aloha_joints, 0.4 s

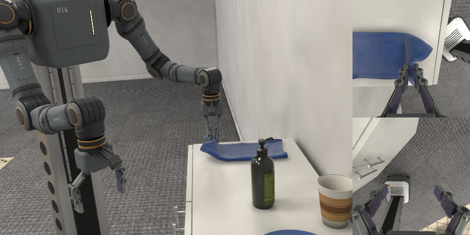R joints 22 0 83 0 -105 0, 532 -216 115, 0 0 -100, 0 -100 0, 106. L joints -11 35 106 34 -92 -37, 377 356 66, 0 0 -100, -71 -70 0, 10. Torso joints 831. Camera 1273 -592 565, -72 62 -30, 67 74 -8
[-0.188, 0.614, 1.843, 0.597, -1.608, -0.637, 0.09, 0.389, -0.001, 1.445, -0.002, -1.834, 0.000, 1.00, 0.831]

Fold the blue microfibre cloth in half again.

[-0.035, 0.781, 1.799, 0.788, -1.688, -0.632, 0.09, 0.389, 0.000, 1.445, -0.001, -1.833, 0.000, 1.00, 0.831]
